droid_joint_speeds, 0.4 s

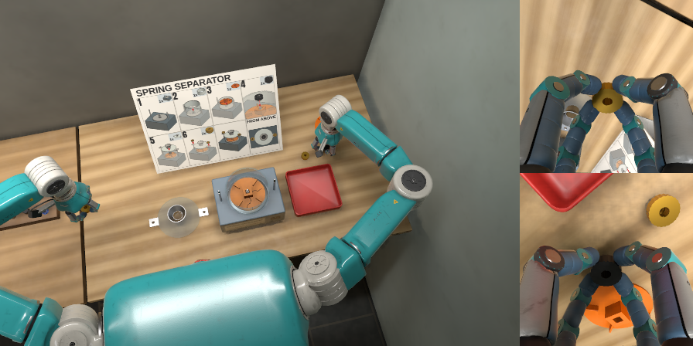R joints 63 77 -59 91 -90 86 -160, 487 -440 45, 0 0 -100, 99 13 0, 21, tips 0 -18 122, 17 0 122, 0 17 122, -17 0 123. L joints 124 81 -104 122 -63 80 126, 374 273 200, 0 0 -100, 37 93 0, 20, tips 0 17 122, 15 0 122, 0 -17 122, -19 0 122. Torso joints 355. Base. Camera -77 -110 1246, 39 -8 -92, -21 -98 -1

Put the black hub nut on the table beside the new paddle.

[-0.07, -0.04, -0.03, 0.00, -0.05, -0.09, 0.01, 0.95, 0.000, 0.000, 0.000, 0.000, 0.000, 0.000, 0.000, 0.000, -0.002, 0.000, 0.000, 0.000, 0.00, 0.00, 0.00, 0.00, 0.00, 0.00, 0.00, 0.96, 0.000, 0.000, 0.000, 0.000, 0.000, 0.000, 0.000, 0.000, 0.000, 0.000, 0.000, 0.000, 0.000, 0.000, 0.000, 0.000]
